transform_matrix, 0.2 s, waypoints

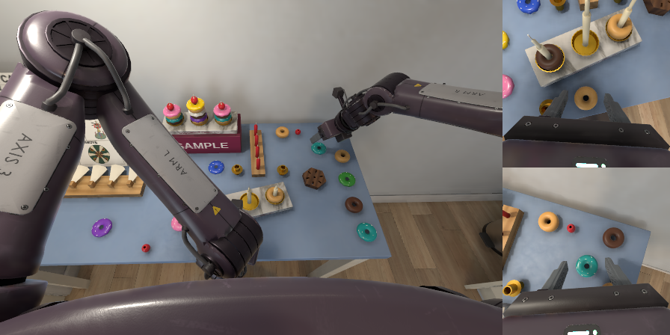R 621 -271 65, 39 16 -91, 38 -93 0, 70. L 287 17 48, 40 -13 -91, -30 -95 0, 68. Base. Head -2 56. Camera 127 -5 626, 55 -2 -83, -4 -100 0
right matrix: 0.840 0.376 0.391 0.621 0.339 -0.927 0.162 -0.271 0.423 -0.003 -0.906 0.065; gripper: 0.070
left matrix: 0.864 -0.304 0.401 0.287 -0.276 -0.953 -0.127 0.017 0.420 -0.001 -0.907 0.048; gripper: 0.068
base: 0.000 0.000 0.000
head: -0.036 0.979

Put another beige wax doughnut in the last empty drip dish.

right matrix: 0.840 0.376 0.391 0.621 0.340 -0.927 0.161 -0.271 0.422 -0.003 -0.906 0.065
left matrix: 0.864 -0.304 0.402 0.288 -0.276 -0.953 -0.127 0.017 0.421 -0.001 -0.907 0.035
